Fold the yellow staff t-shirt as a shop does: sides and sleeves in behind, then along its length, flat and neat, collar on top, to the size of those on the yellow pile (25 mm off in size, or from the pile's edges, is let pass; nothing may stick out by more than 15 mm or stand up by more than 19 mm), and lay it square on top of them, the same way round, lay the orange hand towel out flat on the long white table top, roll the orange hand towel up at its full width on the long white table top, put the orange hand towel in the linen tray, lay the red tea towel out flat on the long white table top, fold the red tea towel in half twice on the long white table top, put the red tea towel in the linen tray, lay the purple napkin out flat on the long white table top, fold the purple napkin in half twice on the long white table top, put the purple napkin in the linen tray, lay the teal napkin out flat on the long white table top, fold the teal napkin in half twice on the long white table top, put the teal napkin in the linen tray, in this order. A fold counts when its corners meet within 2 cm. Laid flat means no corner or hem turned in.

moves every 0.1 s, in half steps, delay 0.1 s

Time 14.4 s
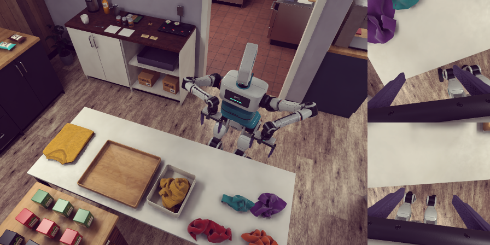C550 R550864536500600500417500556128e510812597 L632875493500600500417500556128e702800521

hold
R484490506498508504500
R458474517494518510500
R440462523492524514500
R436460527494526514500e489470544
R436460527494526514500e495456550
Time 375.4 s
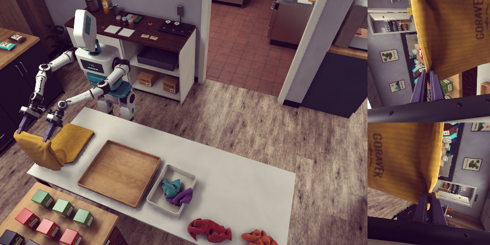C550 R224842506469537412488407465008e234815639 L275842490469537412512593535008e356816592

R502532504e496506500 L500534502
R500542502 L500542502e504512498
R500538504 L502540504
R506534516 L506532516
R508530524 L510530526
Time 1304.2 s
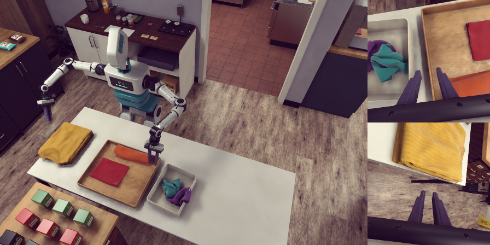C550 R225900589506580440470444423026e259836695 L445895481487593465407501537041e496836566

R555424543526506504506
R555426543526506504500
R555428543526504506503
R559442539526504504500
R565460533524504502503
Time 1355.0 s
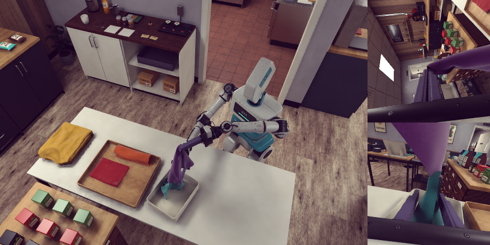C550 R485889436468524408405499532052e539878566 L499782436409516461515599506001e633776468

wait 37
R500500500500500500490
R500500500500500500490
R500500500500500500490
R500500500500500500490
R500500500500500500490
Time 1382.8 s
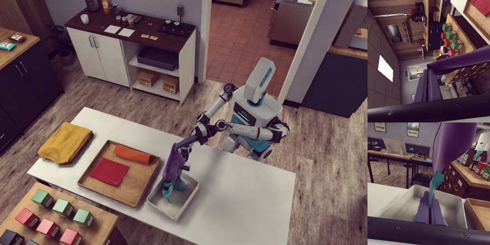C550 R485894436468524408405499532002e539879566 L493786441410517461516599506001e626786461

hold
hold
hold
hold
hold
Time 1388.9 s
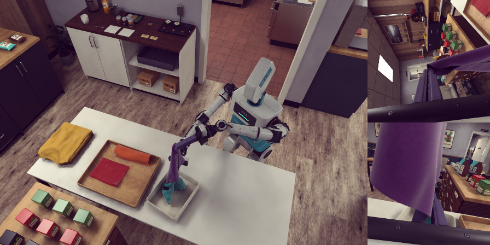C550 R482870433468520407405499532010e537871561 L493786441410517461516599507002e626786461

R500500500500500500497
R500500500500500500497
R500500500
hold
hold
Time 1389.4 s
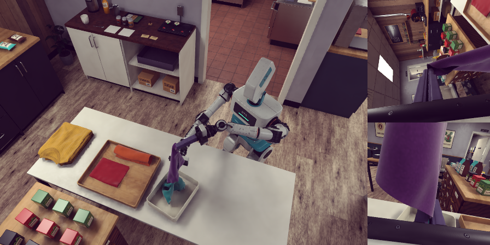C550 R482870433468520407405499532004e537871561 L493786441410517461516599507002e626786461

hold
hold
hold
hold
hold
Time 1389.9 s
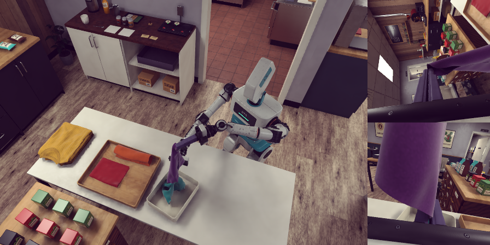C550 R482870433468520407405499532004e537871561 L493786441410517461516599506002e626786461

hold
hold
hold
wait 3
R500506500
R500514500
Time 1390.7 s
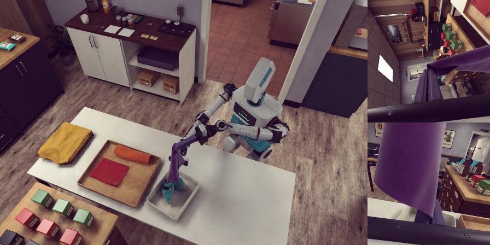C550 R482870433468520407405499532004e537871561 L493786441410517461516599506002e626786461

R500518500
R502516500
R502516500
R502516500
R500516500
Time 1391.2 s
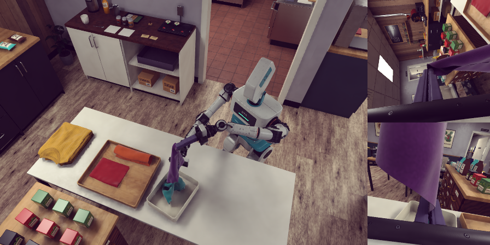C550 R482875433468520407405499532004e538872562 L493786441410517461516599506002e626786461

R500518500
R500518498
R500514498
R500508500
hold
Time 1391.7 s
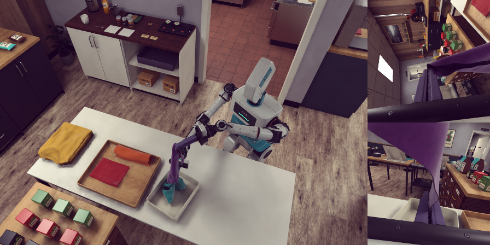C550 R482879433468520407405499532004e538873562 L493786441410517461516599507002e626786461

hold
hold
hold
hold
hold
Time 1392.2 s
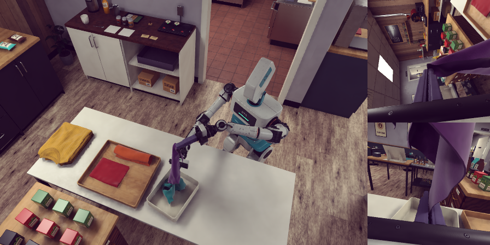C550 R482879433468520407405499532004e538873562 L493786441410517461516599506002e626786461

hold
hold
hold
hold
hold
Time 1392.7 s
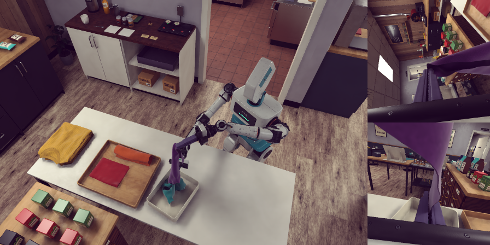C550 R482879433468520407405499532004e538873562 L493786441410517461516599506002e626786461

hold
hold
hold
hold
hold
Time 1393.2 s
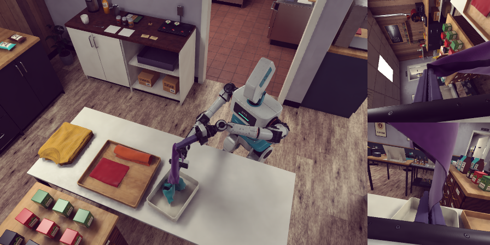C550 R482879433468520407405499532004e538873562 L493786441410517461516599506002e626786461

hold
hold
hold
hold
hold
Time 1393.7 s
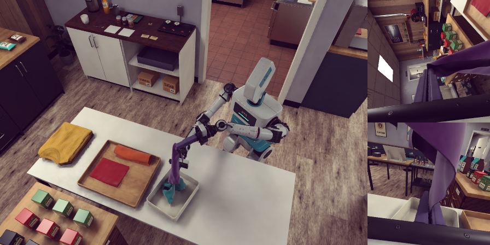C550 R482879433468520407405499532004e538873562 L493786441410517461516599506002e626786461

hold
hold
hold
hold
R500506500
R500510500
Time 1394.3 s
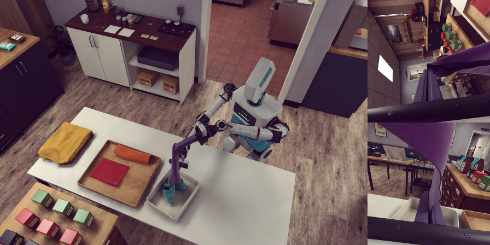C550 R482879433468520407405499532004e538873562 L493786441410517461516599506002e626786461

R500514500
R500514500
R500514500
R502514500
R500514502
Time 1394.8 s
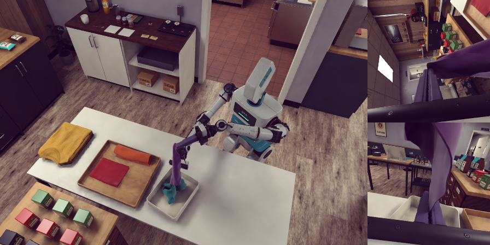C550 R482883433468520407405499532004e539874562 L493786441410517461516599506002e626786461

R500514502
R498514500
R500514500
R500514500
R500514500
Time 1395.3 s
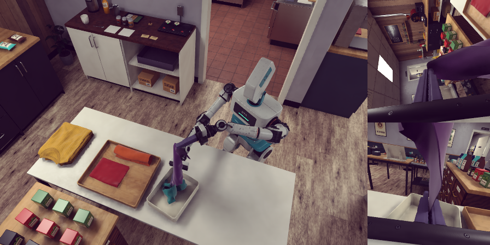C550 R482886433468520407405499532004e539874562 L493786441410517461516598506002e626786461

R500508500
hold
hold
hold
hold
